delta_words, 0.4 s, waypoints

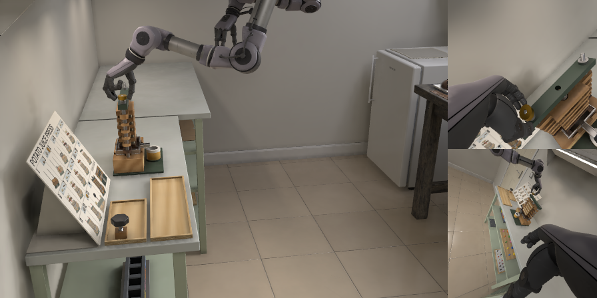R 9 429 2285, 0 100 0, -60 0 -80, 96, tips 15 -10 124, 26 103 125, 5 104 125, -11 40 66, -27 37 59. L -350 471 1656, 1 100 1, 100 -1 -6, 34, tips 15 -23 124, 23 -72 125, 5 -72 125, -11 -40 65, -27 -38 58. Base. Camera 757, -1 37 93, 100 2 0

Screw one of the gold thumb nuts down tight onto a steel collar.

R left 1 near 1 tipaway 0t500500500i500500500m500500500r500500500l500500499 L up 1 away 1 tipnear 1 ccw 51 close 1t500500500i500501500m500500500r500500500l500500500 B500500500
